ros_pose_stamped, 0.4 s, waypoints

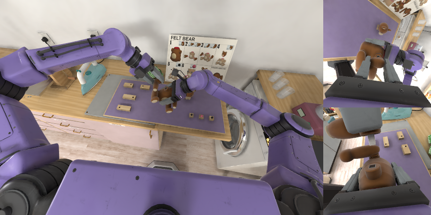R 480 34 149, 0 77 -64, 100 0 0, 79. L 486 63 251, 0 -64 -77, 3 -77 64, 38. Base. Head 6 58. Camera 119 7 617, 53 5 -85, 10 -99 0
right_pose: {position: {x: 0.4805, y: 0.0341, z: 0.1486}, orientation: {x: -0.640, y: -0.641, z: -0.299, w: 0.300}}
right_gripper: {position: 0.0790}
left_pose: {position: {x: 0.4859, y: 0.0633, z: 0.2508}, orientation: {x: 0.941, y: 0.015, z: -0.005, w: 0.339}}
left_gripper: {position: 0.0384}
base: {forward: 0.0000, left: 0.0000, turn_left: 0.000}
head: {pan: 0.101, tilt: 1.014}

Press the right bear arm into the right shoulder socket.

right_pose: {position: {x: 0.4804, y: 0.0338, z: 0.1493}, orientation: {x: -0.644, y: -0.638, z: -0.298, w: 0.301}}
right_gripper: {position: 0.0690}
left_pose: {position: {x: 0.4823, y: 0.0471, z: 0.2348}, orientation: {x: 0.939, y: 0.002, z: -0.006, w: 0.345}}
left_gripper: {position: 0.0286}
head: {pan: 0.100, tilt: 1.013}
